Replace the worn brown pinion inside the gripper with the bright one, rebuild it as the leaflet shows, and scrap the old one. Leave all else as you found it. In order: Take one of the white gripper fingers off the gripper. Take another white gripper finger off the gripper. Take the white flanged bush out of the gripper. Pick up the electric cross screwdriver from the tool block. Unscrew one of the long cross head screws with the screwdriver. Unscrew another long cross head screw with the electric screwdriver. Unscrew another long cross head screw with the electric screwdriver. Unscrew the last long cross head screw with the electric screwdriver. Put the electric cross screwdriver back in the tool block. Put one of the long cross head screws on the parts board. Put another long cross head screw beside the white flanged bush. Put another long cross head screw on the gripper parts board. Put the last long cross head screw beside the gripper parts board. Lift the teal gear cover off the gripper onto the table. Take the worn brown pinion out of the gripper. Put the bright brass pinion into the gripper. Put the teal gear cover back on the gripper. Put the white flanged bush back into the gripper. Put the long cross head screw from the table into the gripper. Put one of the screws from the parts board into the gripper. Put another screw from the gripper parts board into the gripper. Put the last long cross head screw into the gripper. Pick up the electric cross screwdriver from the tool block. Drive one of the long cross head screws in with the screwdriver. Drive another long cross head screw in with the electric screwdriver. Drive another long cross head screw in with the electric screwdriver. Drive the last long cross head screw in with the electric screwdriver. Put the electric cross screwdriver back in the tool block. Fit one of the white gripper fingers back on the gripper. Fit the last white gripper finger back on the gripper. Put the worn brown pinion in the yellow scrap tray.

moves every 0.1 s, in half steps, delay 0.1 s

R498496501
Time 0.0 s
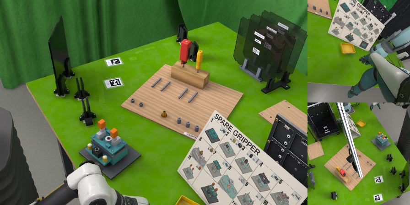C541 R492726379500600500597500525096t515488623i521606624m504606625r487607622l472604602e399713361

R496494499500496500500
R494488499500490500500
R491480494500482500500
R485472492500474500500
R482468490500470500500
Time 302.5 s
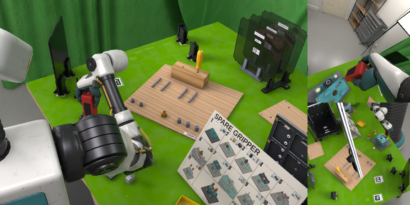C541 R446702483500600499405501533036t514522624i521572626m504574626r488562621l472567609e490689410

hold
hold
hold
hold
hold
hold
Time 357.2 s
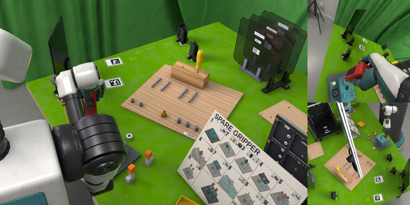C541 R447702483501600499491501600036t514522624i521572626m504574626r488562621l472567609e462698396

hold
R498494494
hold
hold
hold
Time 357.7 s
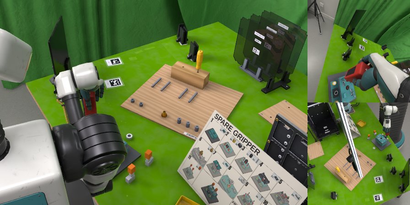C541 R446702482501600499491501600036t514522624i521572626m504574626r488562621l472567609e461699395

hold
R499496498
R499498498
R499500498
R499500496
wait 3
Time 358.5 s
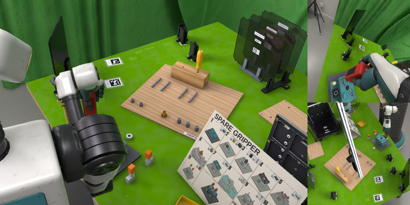C541 R447702482501600499491501600036t514522624i521572626m504574626r488562621l472567609e462699395

hold
R499498498
hold
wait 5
R497496497
R497494497
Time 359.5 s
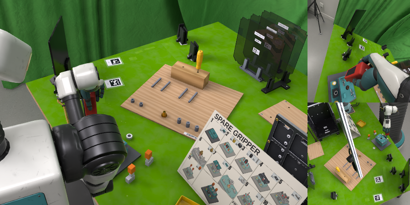C541 R447702482501600499491501600036t514522624i521572626m504574626r488562621l472567609e462699395

R499492498
hold
R499490498
R497490497
hold
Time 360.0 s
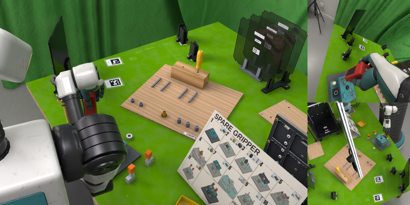C541 R447702482501600499491501600036t514522624i521572626m504574626r488562621l472567609e462699395

R496494495
hold
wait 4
R498496499
R499498496
R499500496
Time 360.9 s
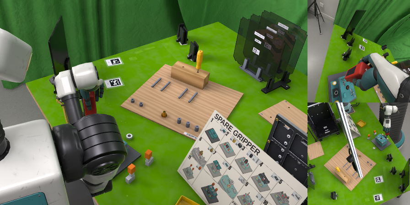C541 R446702482501600499491501600036t514522624i521572626m504574626r488562621l472567609e461699395

hold
R499498498
R499500496
hold
hold
R499498498
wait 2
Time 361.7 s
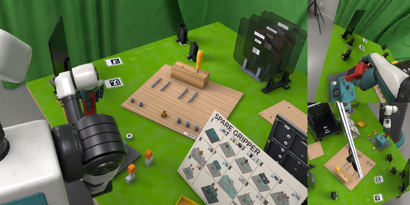C541 R446702482501600499491501600036t514522624i521572626m504574626r488562621l472567609e461699395

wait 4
R497496497
R497494497
hold
R499492498
hold
R498490499
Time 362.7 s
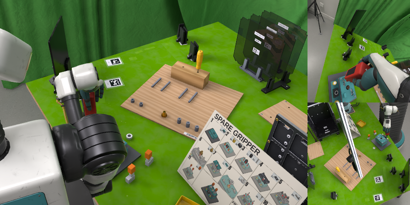C541 R446702482501600499491501600036t514522624i521572626m504574626r488562621l472567609e461699395

R495492497
hold
hold
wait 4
R499496496
R499498496
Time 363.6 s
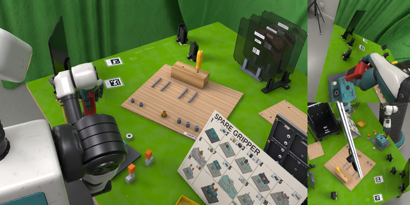C541 R446702482501600499491501600036t514522624i521572626m504574626r488562621l472567609e461699395

R499498496
R499498496
R499500496
hold
hold
hold
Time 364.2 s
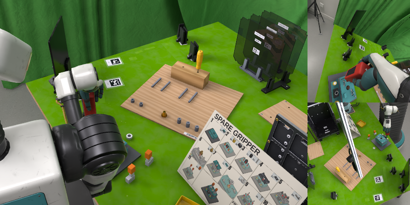C541 R446702482501600499491501600036t514522624i521572626m504574626r488562621l472567609e461699394

hold
hold
hold
R497498497
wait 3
R499496498
R499494498
hold
R498492499
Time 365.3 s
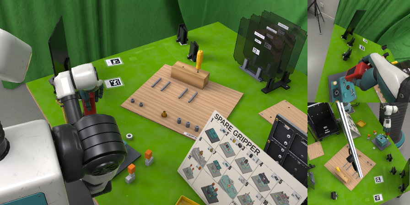C541 R446702482501600499491501600036t514522624i521572626m504574626r488562621l472567609e461699395

hold
hold
hold
R497492497
hold
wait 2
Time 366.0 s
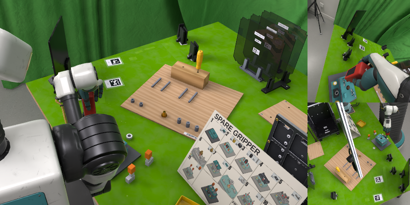C541 R446702482501600499491501600036t514522624i521572626m504574626r488562621l472567609e460699395

hold
hold
R499496498
R499498498
R499500498
R497500497
R499500496
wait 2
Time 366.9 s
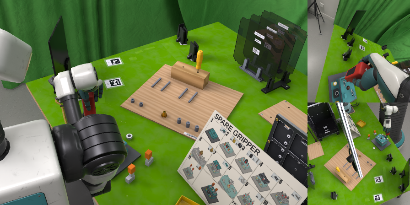C541 R446702482501600499491501600036t514522624i521572626m504574626r488562621l472567609e460699395

hold
hold
R497498497
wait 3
R499498498
hold
R499496498
R498494499
hold
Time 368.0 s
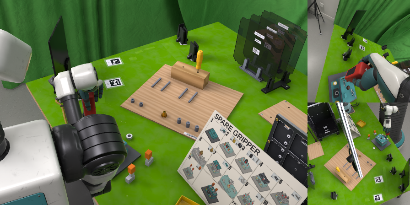C541 R446702482501600499491501600036t514522624i521572626m504574626r488562621l472567609e460699395

R498492499
hold
hold
R498492499
hold
hold
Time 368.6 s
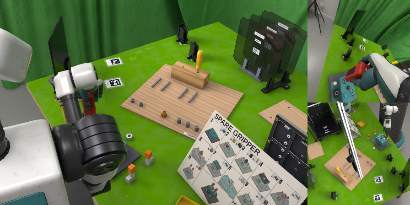C541 R446702482501600499491501600036t514522624i521572626m504574626r488562621l472567609e460698395

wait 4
R498496499
R498498499
hold
R499500496
R499500496
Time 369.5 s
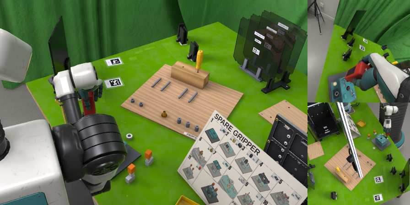C541 R445702483501600499491501600036t514522624i521572626m504574626r488562621l472567609e460698395

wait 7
R499498496
hold
R498498499
R498496499
hold
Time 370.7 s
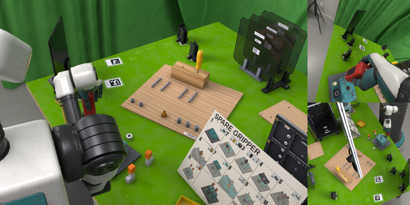C541 R445702482501600499491501600036t514522624i521572626m504574626r488562621l472567609e460698395

R499494498
R499492498
hold
R498492499
hold
R498492499
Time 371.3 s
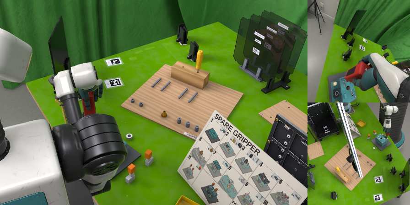C541 R445702483501600499491501600036t514522624i521572626m504574626r488562621l472567609e460698395

hold
hold
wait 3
R499498498
hold
R499500498
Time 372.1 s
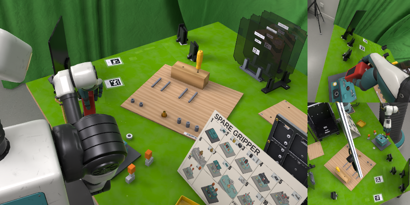C541 R445702483501600499491501600036t514522624i521572626m504574626r488562621l472567609e460698395

hold
R499500496
hold
hold
hold
R498498499
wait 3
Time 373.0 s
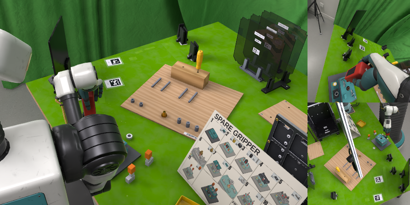C541 R445702483501600499491501600036t514522624i521572626m504574626r488562621l472567609e460698395

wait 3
R499496498
R499494498
R499492498
hold
hold
R498490499
hold
R500494500
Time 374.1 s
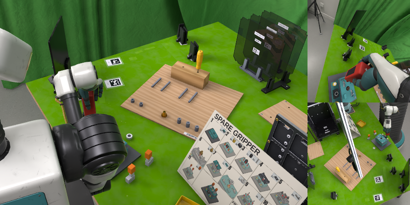C541 R445702483501600499491501600036t514522624i521572626m504574626r488562621l472567609e460698396

hold
hold
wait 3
R499496498
hold
R499498498
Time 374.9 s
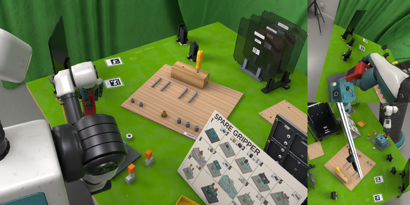C541 R446702483501600499491502600036t514522624i521572626m504574626r488562621l472567609e460698396

R499500496
R499500496
R499500496
hold
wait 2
R499498498
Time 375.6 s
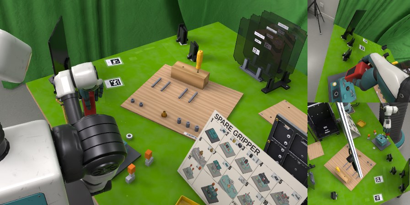C541 R446702483501600499491501600036t514522624i521572626m504574626r488562621l472567609e461698396

hold
R498498499
hold
hold
hold
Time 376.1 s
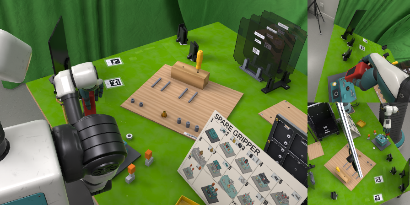C541 R446702483501600499491501600036t514522624i521572626m504574626r488562621l472567609e461698396

R499496498
R499494498
hold
R498492499
R498490499
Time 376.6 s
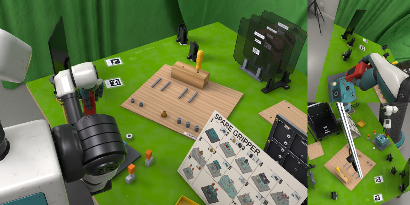C541 R446702483501600498491502600036t514522624i521572626m504574626r488562621l472567609e461698396

R499492498
hold
R502494499
hold
hold
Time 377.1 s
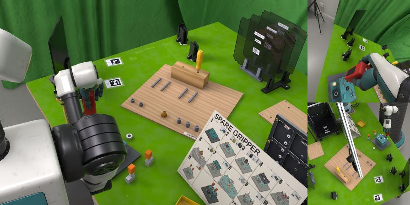C541 R446702483501600499491502600036t514522624i521572626m504574626r488562621l472567609e461698396

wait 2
R499494496
R499496496
R499498496
R499500498
R499500498
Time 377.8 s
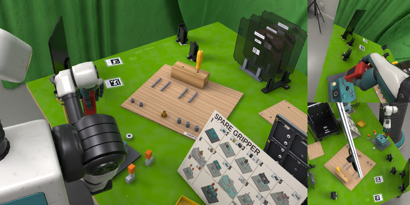C541 R446702483501600499491502600036t514522624i521572626m504574626r488562621l472567609e461698396

R499500496
hold
hold
hold
R498498499
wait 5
R499496498
hold
R499494498
hold
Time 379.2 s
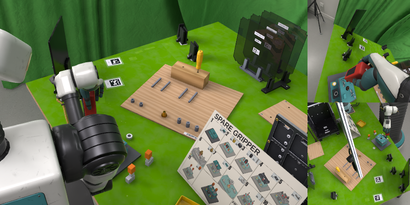C541 R446702483501600499491502600036t514522624i521572626m504574626r488562621l472567609e461698396

R498492499
R498490499
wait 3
R499494496
hold
hold
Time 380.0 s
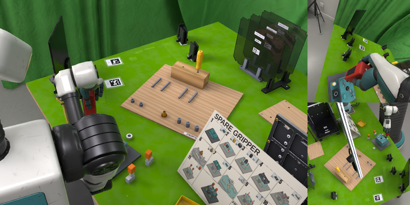C541 R446702483501600499491501600036t514522624i521572626m504574626r488562621l472567609e461698396

R499494498
R498492499
hold
hold
hold
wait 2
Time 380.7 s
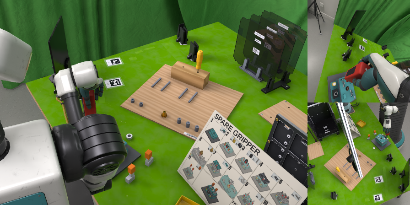C541 R446702483501600499491502600036t514522624i521572626m504574626r488562621l472567609e461698396

R499498498
R499502498
R499506498
R499506496
R499510496
hold
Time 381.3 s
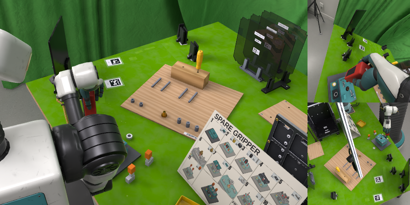C541 R446702483501600499491501600036t514522624i521572626m504574626r488562621l472567609e461698396

R499508498
hold
hold
hold
hold
